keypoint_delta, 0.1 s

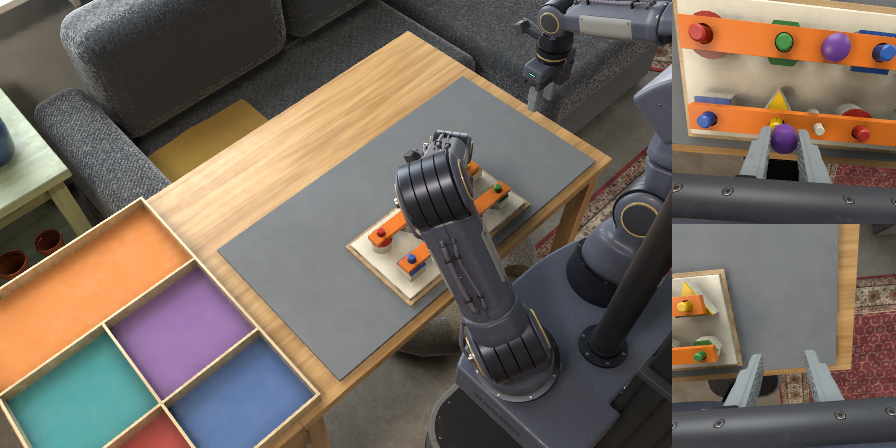R 374 1031 1059, 0 100 0, 75 0 66, 42. L 143 1123 806, 0 100 0, 75 0 66, 25. Base. Camera 1233, -6 81 59, 100 7 0

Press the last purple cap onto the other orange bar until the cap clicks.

L525505521492501494508501507
